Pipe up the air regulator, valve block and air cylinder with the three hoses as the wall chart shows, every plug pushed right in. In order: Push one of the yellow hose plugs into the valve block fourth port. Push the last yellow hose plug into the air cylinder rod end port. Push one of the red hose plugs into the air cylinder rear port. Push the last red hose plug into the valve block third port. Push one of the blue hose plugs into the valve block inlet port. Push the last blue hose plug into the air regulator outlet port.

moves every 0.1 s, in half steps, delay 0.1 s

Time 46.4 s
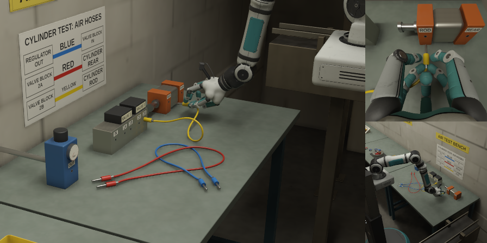C523 R511699775429563532570563533024t500472646i527491647m508507646r512483593l493495645e576563728

R480498507
R485498506
R487496507
R488498505
R486496504
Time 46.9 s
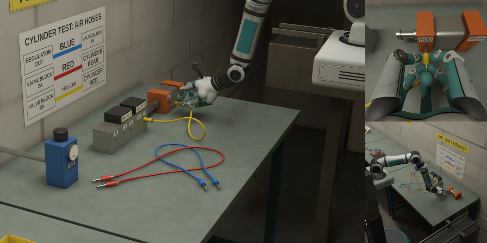C523 R505699777429562532570564532024t500472646i527491647m508507646r512483593l493495645e574565727

R485492506
R487492507
R484492507
R482492508
R479492509
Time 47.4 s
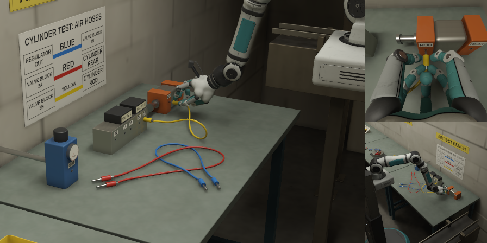C523 R502698778429563532570563532024t500472646i527491647m507509646r512483593l491497645e572566726

R479490509
R478488511
R474492513l517504489
R472496514l518504489
R473498512
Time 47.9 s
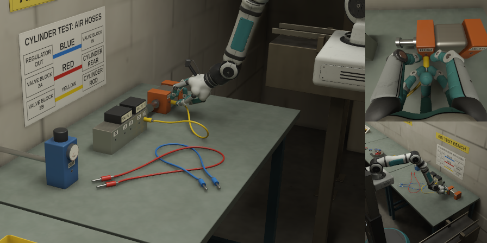C523 R499697780429563532571563532025t500472646i527491647m505512646r512483593l489501645e572567726

hold
hold
R487494507
R488494505
R494498503
R502500501
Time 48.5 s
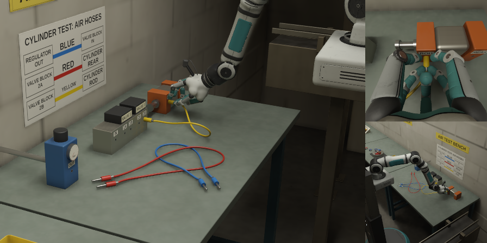C523 R498698780429563532571563532025t500472646i527491647m505511646r512483593l490500645e571567726

R505502498
R509502496
R512500495
hold
R509498496m487489490
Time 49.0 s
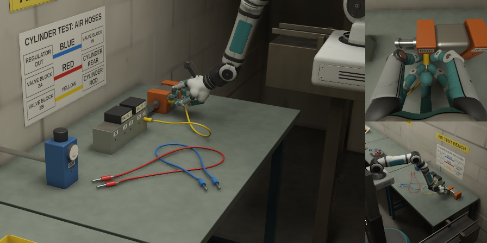C523 R499699780428562532570564533024t500472646i527491647m508506645r512483593l493495645e572567726

Rl514510489
Rm487490490
Rm487491491
Rm500502498l499501498
Rm506508501l491497501
Rl491497501
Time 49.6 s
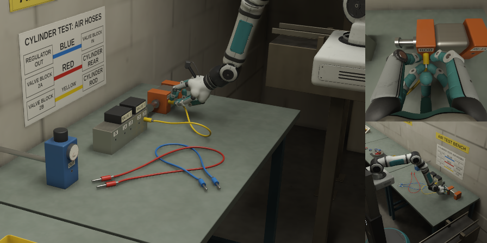C523 R499699780428562532570564533024t500472646i527491647m508506644r512483593l492494645e572567726

Rm506508500l490498500
Rm500502501l497501501
Rm497499501l501502501
Rm495498502l503503502
hold
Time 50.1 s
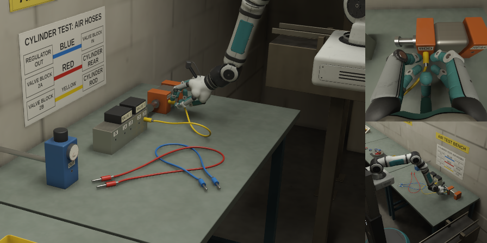C523 R500699779429562532570564532028t500472646i527491647m511513647r512483593l485494647e572567726

hold
hold
R510490494
R519482490
R520474484
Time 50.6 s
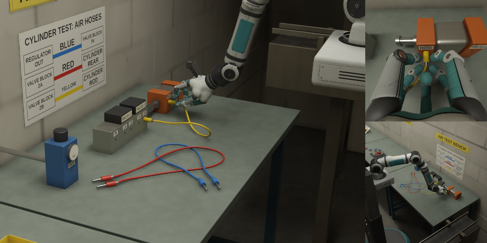C523 R502697778428562532570564533026t500472646i527491647m509512647r512483593l486495647e573565726

R519468479500498500500
R515456474500494500500
R509446464500490500500
R500446443500486500500
R490450423500484500500
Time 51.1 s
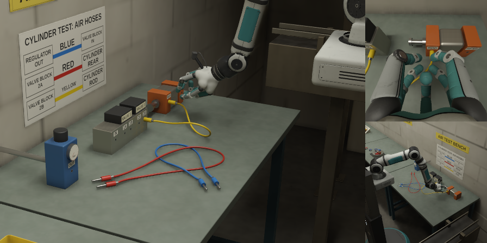C523 R505685769427562527568563538026t500472646i527491647m509512647r512483593l486495647e574551723

R478462412500482500500
R471476405500478500500
R470484403498476499500
R470488403498476499500
R469490404500476500500
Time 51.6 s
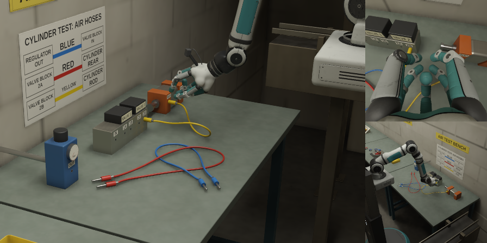C523 R497679742423563512559563550026t500472646i527491647m509512647r512483593l486495647e569543713

R469492404500474500500
R467496403498474499500
R467498403498474499500
R466498405500474500500
R468498406500474500500
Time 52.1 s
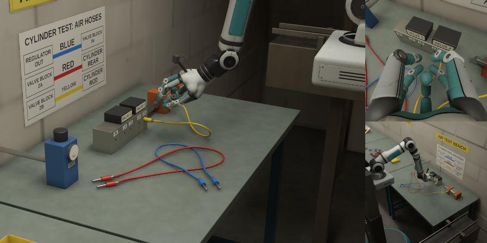C523 R488678715423563494546562563026t500472646i527491647m509512647r512483593l486495647e562541702

R468498406500474500500
R466500405500474500500
R466502405500474500500
R468504406498474499500
R468506406498476499500
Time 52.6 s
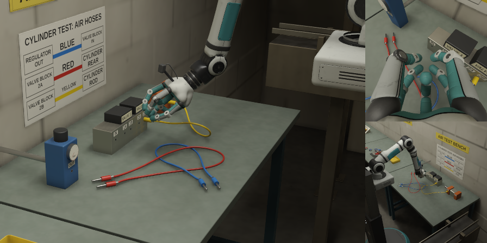C523 R478679688427564475530562573026t500472646i527491647m509512647r512483593l486495647e554542690

R468508406500478500500
R467514408499478502500
R470524410499480502500
R476538420500482500500
R481548432500486500500
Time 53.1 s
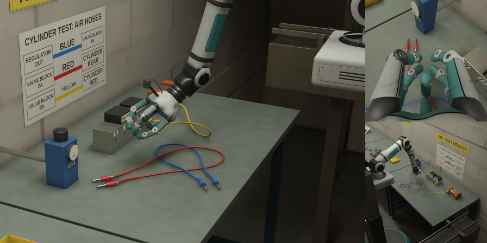C523 R469686662434564461515562577026t500472646i527491647m509512647r512483593l486495647e547550678

R488544452500490500500
R493532471500494500500
R500514488
hold
hold
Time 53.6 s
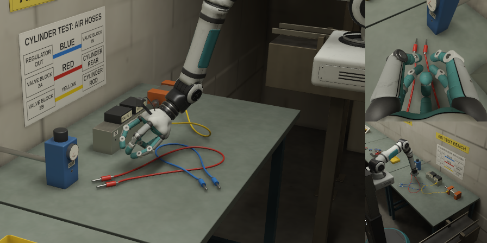C523 R467693654436564458511562578026t500472646i527491647m509512647r512483593l486495647e544558674

R502498501
R498500499
R486510488499502502500
R472520477499506502500
R462528469500508500500
R459530468500510500500
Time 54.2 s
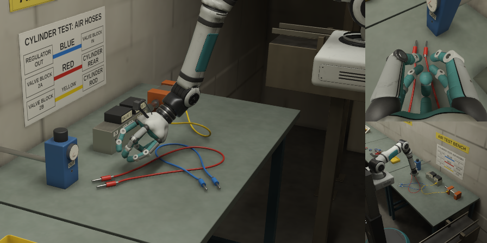C523 R462697651435564460513562577026t500472646i527491647m509512647r512483593l486495647e542563670

R466530474500510500500
R478526483
R487522490
R493520496500502500500
R498518499
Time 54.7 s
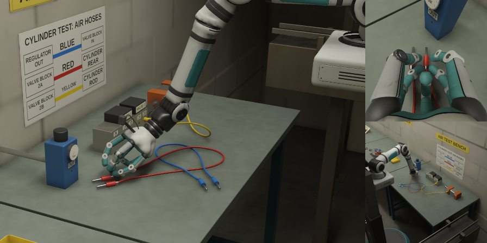C523 R455705645433564463517562576026t500472646i527491647m509512647r512483593l486495647e540573665

R500514500
R500508500
hold
Rm499500500l500501500
hold
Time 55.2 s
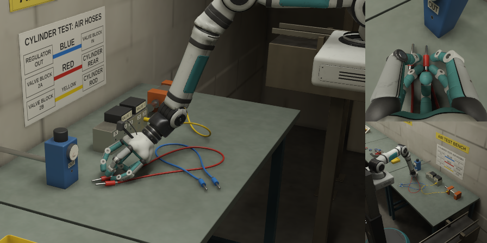C523 R454708645433564464518562576026t500472646i527491647m509511647r512483593l487495647e540575665

Rm498500500l499502499
hold
Rm497501499l498502499
Rm498502499
Rm498503499l499500501
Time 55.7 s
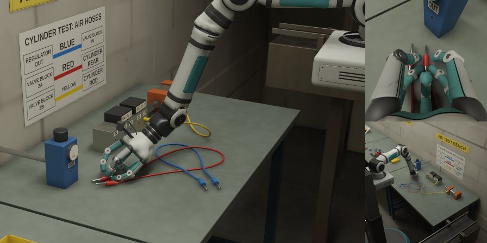C523 R454708645433564464518562576025t500472646i527491647m507511646r512483593l487496646e540575665

Rm500503500
Rm501503502l499499503
Rm503503503l499499503
Rm504503504
Rm505503504
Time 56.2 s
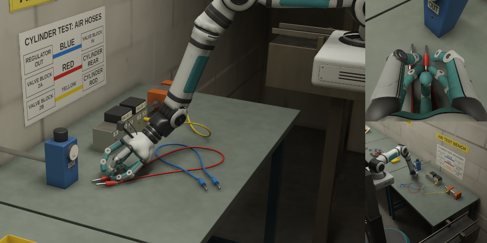C523 R454708645433564464518562576026t500472646i527491647m508512647r512483593l487495648e540575665

Rm503502503l497501500
Rm501502502l497501499
Rm492493497l509505495
Rm485485488l518508488
Rl518507488
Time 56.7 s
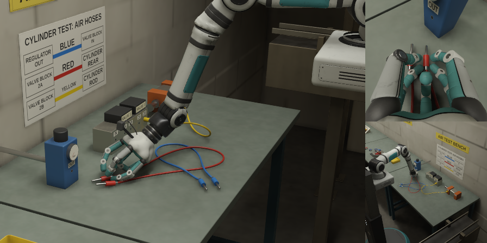C523 R454708645433564464518562576025t500472646i527491647m509509648r512483593l490497646e540575665

R502496501l518507487
Rl517508487
hold
hold
hold
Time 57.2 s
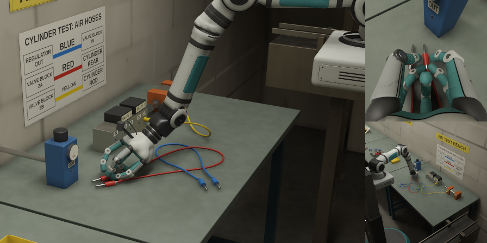C523 R454708645433564464518562576024t500472646i527491647m509507647r512483593l493496644e540575665

Rl515508488
hold
hold
hold
hold
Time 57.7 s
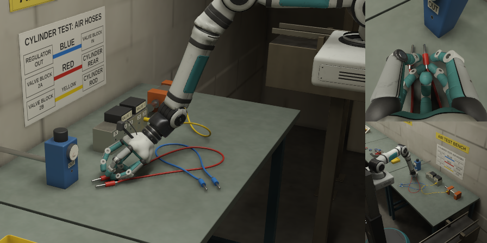C523 R454708645433564464518562576024t500472646i527491647m509507647r512483593l493496644e540575665

R503498502
hold
hold
R503496502
R503494502
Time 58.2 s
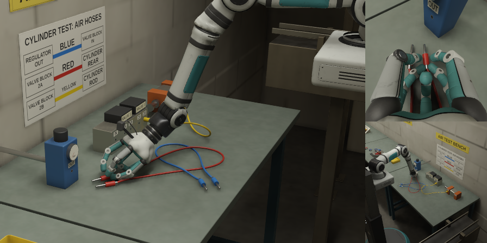C523 R454708645433564464518562576024t500472646i527491647m509507647r512483593l493496644e540575665

R502492501
R502486501
R502478501
R503466502
R503458502
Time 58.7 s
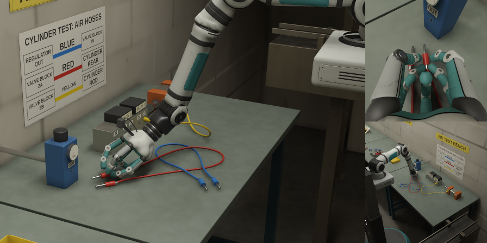C523 R454705645433564464518562576024t500472646i527491647m509507647r512483593l493496644e540571665

R502470501
hold
hold
hold
R512476507503502502500
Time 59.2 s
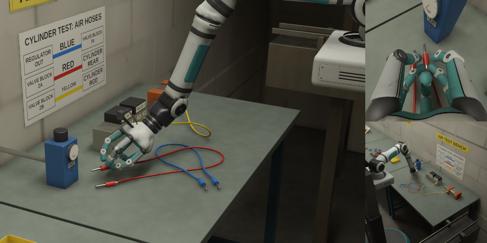C523 R454700645433564464518562576024t500472646i527491647m509507647r512483593l493496644e541567665

R523452515509504500500
R534434529516508500500
R542430540524512498500
R546440556528514495500
R548456570528516491500
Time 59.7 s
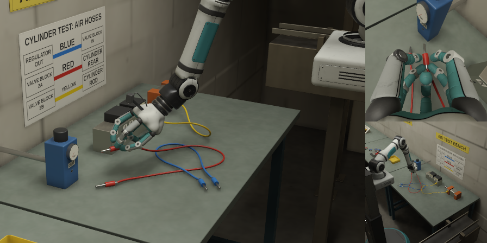C523 R463685655431570481526548584024t500472646i527491647m509507647r512483593l493496644e546547664

R546472581527518488500
R546480586527518485500
R547484588526518482500
R546488590522518481500
R544492589516518479500
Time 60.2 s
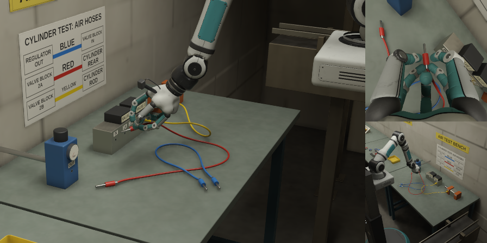C523 R475679679441580510545522587024t500472646i527491647m510507647r512483593l493496644e552535668

R540492587510518478500
R541494590502518480500
R544494594495518484500
R545496596492518486500
R545496596488520489500
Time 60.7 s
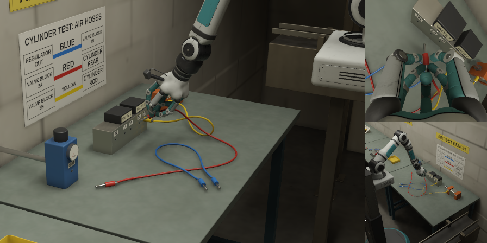C523 R486678704458589519561513578024t500472646i527491647m510507647r512483593l493496644e557531680

R541498585488518493500
R534498570490514494500
R533500560491510495500
R536502566490512497500
R541500583488516498500
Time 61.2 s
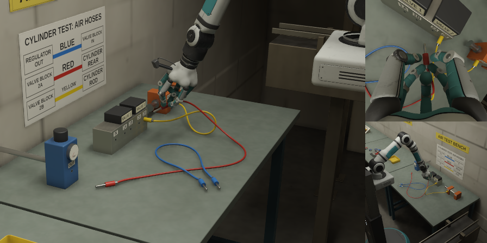C523 R495678724466593514572516567024t500472646i527491647m510507647r512483593l493496644e562531693

R545500594485518498500
R549502596484518500500
R547502595484516505500
R545502592483516509500
R546502590486516517500
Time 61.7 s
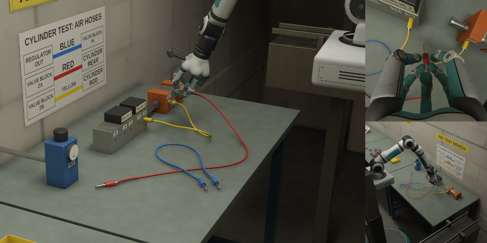C523 R507679751465594505581528551024t500472646i527491647m510507647r512483593l493496644e571535710

R547504591489516524500
R548506594491518527500
R549510592497518530500
R547512591504518530500
R547514588509518528500
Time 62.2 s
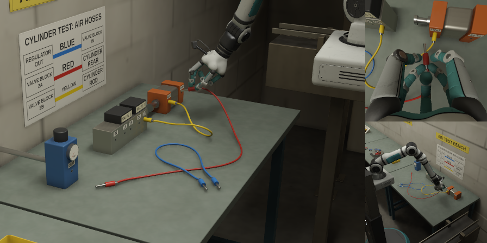C523 R519681777443582507578551535024t500472646i527491647m510507647r512483593l493496644e584543727

R542522584513518526500
R536536578515516522500
R530544565515514518500
R519546548515510513500
R508542530513508510500
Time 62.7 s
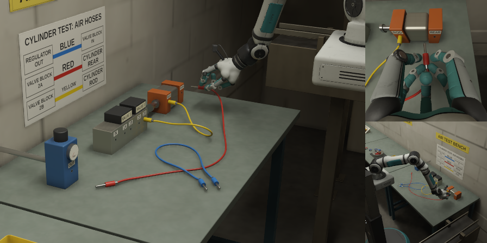C523 R528691797431568525572562532024t500472646i527491647m509507647r512483593l493496644e592559737

R501534519510506506500
R495526513
R491518508503500502500
R492512502
hold
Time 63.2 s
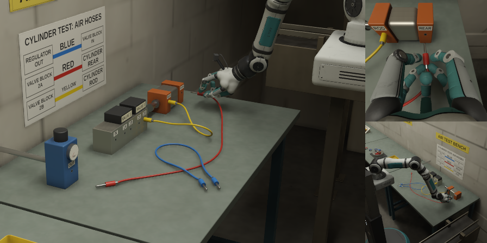C523 R526698802429564530570563534024t500472646i527491647m509507647r512483593l493496644e591569739

hold
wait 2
R499498497
R500498496
R500498496
hold
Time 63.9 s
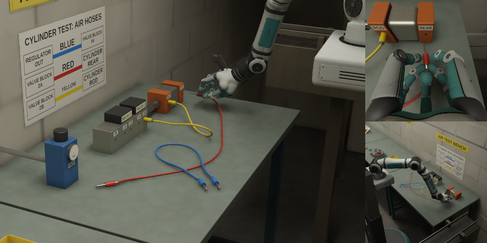C523 R526699801429564530570562534024t500472646i527491647m509507647r512483593l493496644e591569739

hold
R487500499499508497500
R472500505497514494500
R467500506497512494500
R473500508500508496500
R480498507501506498500
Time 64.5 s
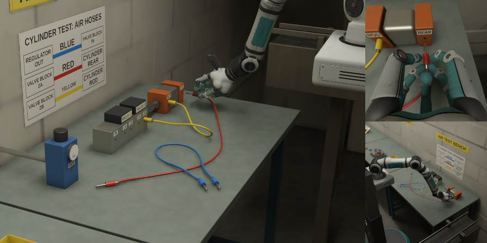C523 R520700803434567534575560527024t500472646i527491647m509507647r512483593l493496644e586569736

R484496507
R486496504500500500500
R486496504
R485496506
R485494506
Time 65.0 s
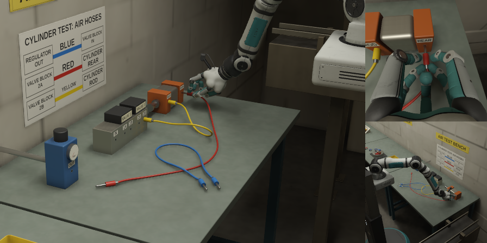C523 R515699805435567535576560525024t500472646i527491647m509507647r512483593l493496644e584571735

R485492506
R483492506
R480492507
R483492506
R480488507
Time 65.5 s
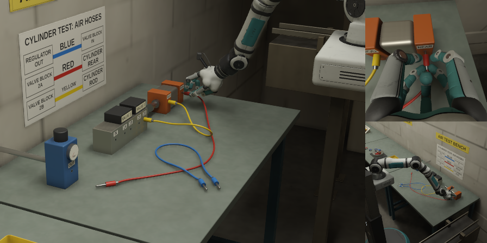C523 R512699806436568535576560525025t500472646i527491647m508510647r512483593l491499644e583572734

R475488509
R471492511l518503488
R468496512l518502488
hold
R485494506
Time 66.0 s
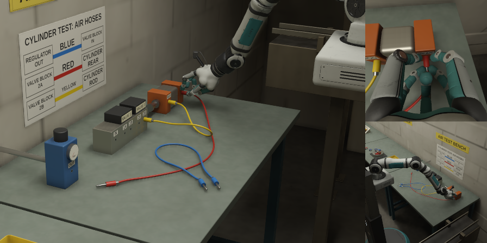C523 R509698808436568535577559525026t500472646i527491647m506512647r512483593l490501644e581574734

hold
hold
R492498502
R498502499
R504504497
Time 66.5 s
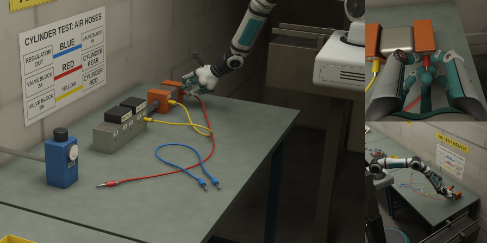C523 R510699807436568535576559525025t500472646i527491647m508511647r512483593l491499644e582574734

R507502495
R507502495
R507500495
Rl514508489
Rm486491491
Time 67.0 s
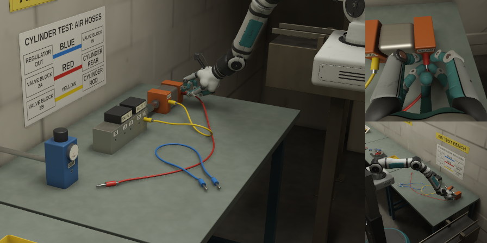C523 R511699807435567535576560526025t500472646i527491647m510507646r512483593l493496643e582574734

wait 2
Rm502503500l491497501
Rm503504500
Rm504506500l491497501
R502498497m502504500l492498501
Rm498501501l499501502
